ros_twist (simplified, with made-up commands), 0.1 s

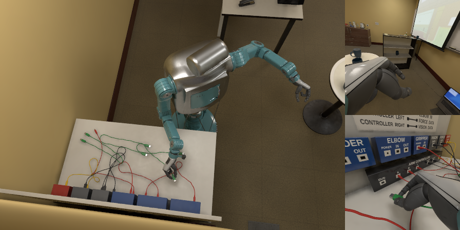R 477 -383 74, 68 5 -73, 7 -100 0, 2, tips 18 35 124, 16 59 126, 6 45 63. L 391 559 232, 69 -32 -64, -42 -91 0, 17, tips 15 -25 124, 15 -69 125, 6 -43 74. Base. Camera 755 -426 1781, -36 11 -92, 39 92 -4

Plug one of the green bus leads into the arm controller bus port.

right_twist: {linear: {x: 0.113, y: -0.060, z: -0.060}, angular: {x: -0.01, y: 0.03, z: -1.00}}
right_gripper: {position: 0.000}
right_thumb: {thumb_x: 0.000, thumb_y: 0.000, thumb_z: 0.000}
right_index: {index_x: 0.000, index_y: 0.000, index_z: 0.000}
right_middle: {middle_x: 0.000, middle_y: 0.000, middle_z: 0.000}
left_twist: {linear: {x: 0.000, y: 0.000, z: 0.000}, angular: {x: 0.00, y: 0.00, z: 0.00}}
left_gripper: {position: 0.017}
left_thumb: {thumb_x: 0.000, thumb_y: 0.000, thumb_z: 0.000}
left_index: {index_x: 0.000, index_y: 0.000, index_z: 0.000}
left_middle: {middle_x: 0.000, middle_y: 0.000, middle_z: 0.000}
cmd_vel: {linear: {x: 0.000, y: 0.000}, angular: {z: 0.00}}
